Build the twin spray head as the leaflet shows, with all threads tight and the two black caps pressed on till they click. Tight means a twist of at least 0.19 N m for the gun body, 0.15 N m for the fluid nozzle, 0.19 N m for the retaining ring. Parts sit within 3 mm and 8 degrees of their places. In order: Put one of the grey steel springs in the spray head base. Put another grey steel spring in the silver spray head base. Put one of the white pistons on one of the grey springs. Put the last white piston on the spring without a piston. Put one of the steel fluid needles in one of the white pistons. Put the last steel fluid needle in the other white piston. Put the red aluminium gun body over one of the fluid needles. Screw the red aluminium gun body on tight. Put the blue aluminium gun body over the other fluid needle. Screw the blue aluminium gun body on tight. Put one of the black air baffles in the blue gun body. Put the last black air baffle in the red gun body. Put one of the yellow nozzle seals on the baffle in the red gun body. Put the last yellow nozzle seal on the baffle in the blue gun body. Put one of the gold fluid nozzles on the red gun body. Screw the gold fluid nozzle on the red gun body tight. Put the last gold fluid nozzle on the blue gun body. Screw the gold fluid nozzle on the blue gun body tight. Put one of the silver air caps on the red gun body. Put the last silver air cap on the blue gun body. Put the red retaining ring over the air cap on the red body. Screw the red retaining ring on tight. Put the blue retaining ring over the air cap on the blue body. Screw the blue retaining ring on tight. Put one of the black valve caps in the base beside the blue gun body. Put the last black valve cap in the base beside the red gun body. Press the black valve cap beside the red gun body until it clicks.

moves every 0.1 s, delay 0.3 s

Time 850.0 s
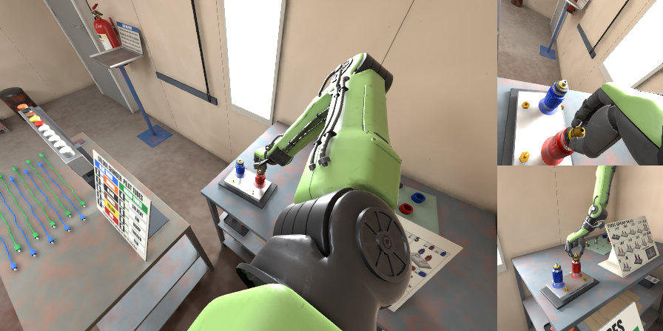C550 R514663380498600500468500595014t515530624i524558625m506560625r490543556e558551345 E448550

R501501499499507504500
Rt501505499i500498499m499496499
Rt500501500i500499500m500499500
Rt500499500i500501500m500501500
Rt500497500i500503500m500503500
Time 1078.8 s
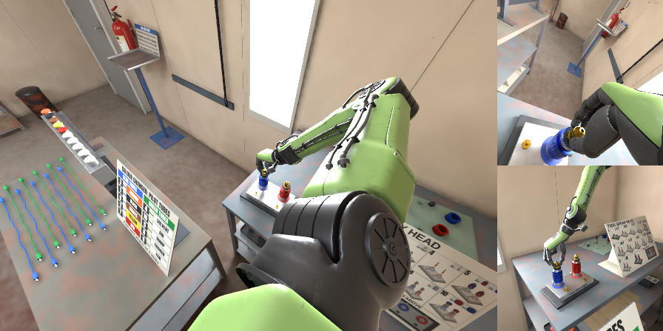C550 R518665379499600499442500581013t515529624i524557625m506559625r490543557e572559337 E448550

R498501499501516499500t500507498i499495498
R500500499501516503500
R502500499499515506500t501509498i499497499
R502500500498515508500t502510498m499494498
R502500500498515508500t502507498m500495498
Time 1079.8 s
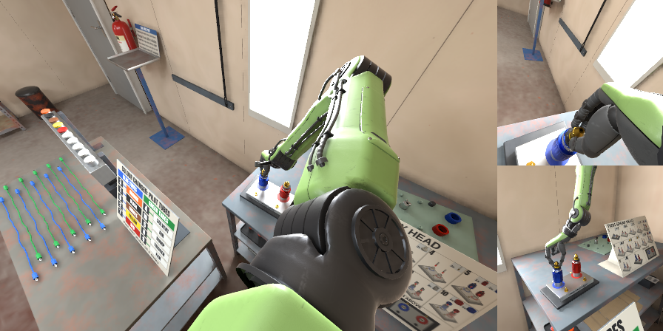C550 R518665379488599497491501600014t515530624i524557626m507559625r490543557e558552345 E448550

Rt500497500i500503500m500503500
R500500500t500496500i500504500m500504500
Rt500493500i500511500m500509500r500499503
Rt500496500r500499505
Ri500506500r500499505
Rt501501500r500499505
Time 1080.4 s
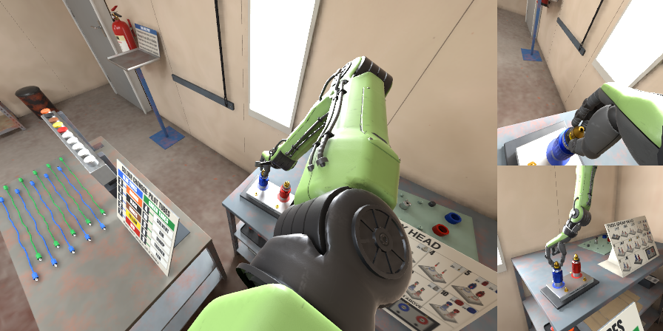C550 R518665379488599497491502600021t514526625i524561626m506563626r490543557e558552344 E448550

Rr500499504
R499500500500495497500r500499503
R498500500501489493500
R498500500501485491500r500500501
R498499499501485491500r500500501
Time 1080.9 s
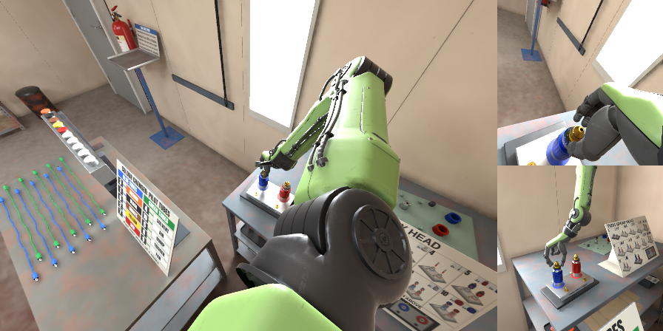C550 R518665379488599497491502600032t515523625i524570626m506571626r490541564e558552344 E448550

R498499499500485494500
R499499499499485497500
R502499500500485502500
R502499500501484505500
R501501499502484504500
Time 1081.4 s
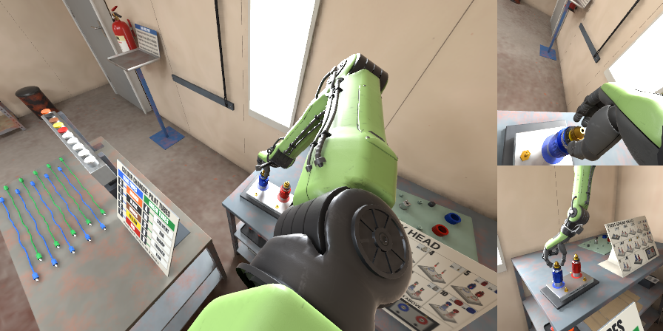C550 R518666379501600497468503595032t515523625i524570626m506571626r490540566e557551345 E448550

R499501499502484500500
R498501500502485498500
R498501500501485498500
R499501500500485499500
R500500500500485500500
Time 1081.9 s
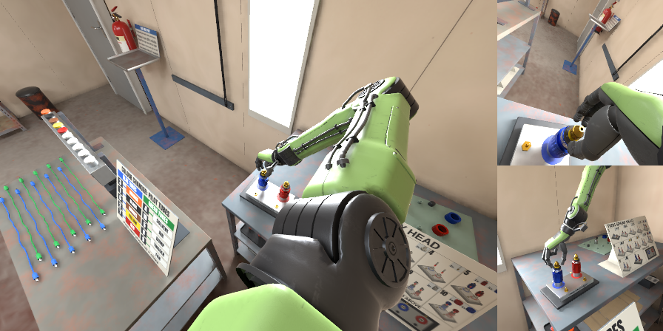C550 R518665379499600499443500582032t515523625i524570626m506571626r490540566e571559337 E448550

R501499500501485500500
R500499499502485500500
R499499498504484499500
R499499498505484498500
R500499499506485498500
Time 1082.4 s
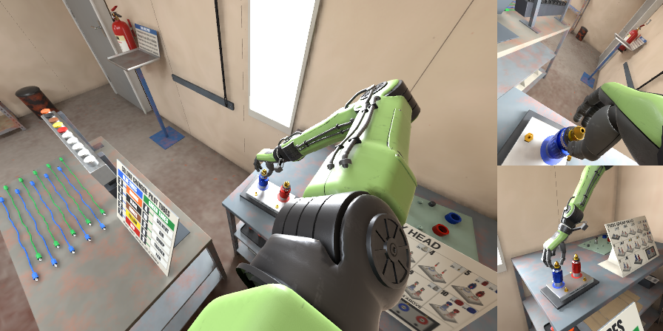C550 R518665379501600500423501564032t515523625i524570626m506571626r490540566e572560336 E448550

R500499499506485498500
R500500499504490499500
R500500499
hold
R500499500500500500500
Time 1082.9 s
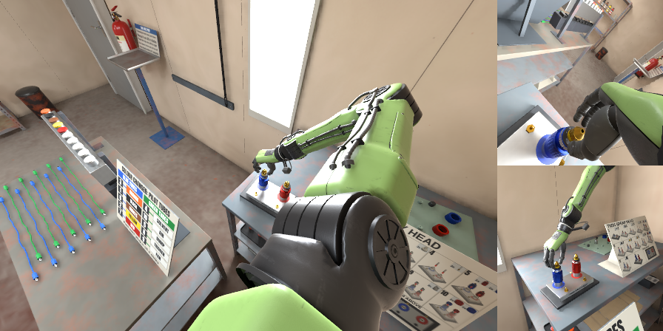C550 R517665379502600510408498540032t515523625i524570626m506571626r490540566e574561335 E448550

hold
Rt500503500i500496500m500496500
R500500499t500506500i500493500m500494500
Ri500493500m500494500
Rt500505500i500493500m500494500
Rt500502500i500493500m500494500
Rt500500499i500493499m500494499
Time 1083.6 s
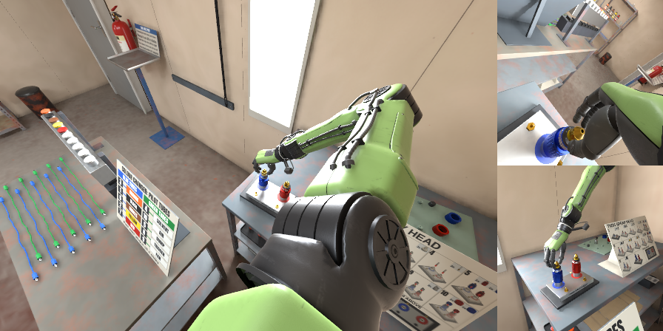C550 R517665379502599511407498536026t515526625i524567626m506567626r490540566e574561335 E448550

Ri499493499m500494499
Rt500504499i499498499m500498499
Rt500509499i499497499m500498499r500500499
Rt501514497i499496498m500496498r500500497
Ri499495498
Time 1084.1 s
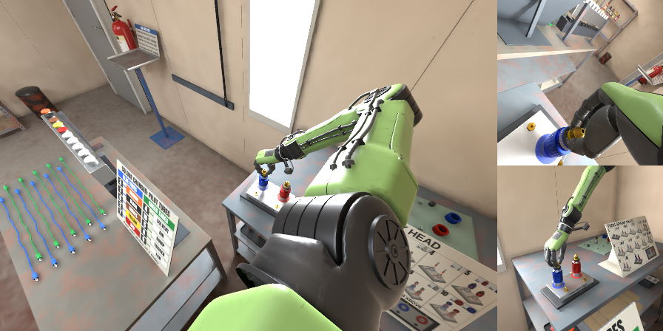C550 R517665378502599511407498536015t515528624i524557626m506559626r490540566e574561335 E448550

Ri499494498m500495498r500500497
Rt500511497r500500497
R500499500498505500500r500500497
R500500501496511501500
R500500501495515502500m500494497r500501497
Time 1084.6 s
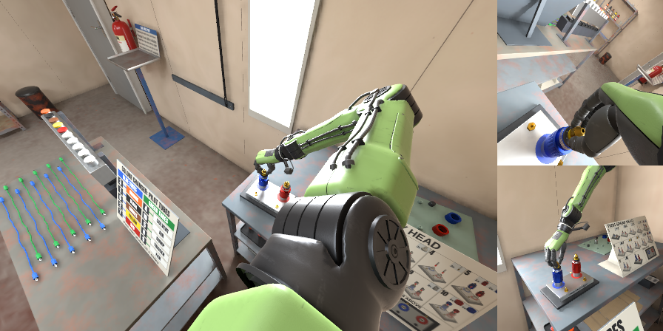C550 R517665378502599511407498536013t516530624i524558626m506559626r490540563e574561335 E448550

R500500501494515502500
R500500501495515502500
R500501501496515502500t503507498i499496499m499495498r500501498
R500500500498516501500
R500500500499516499500t503509498
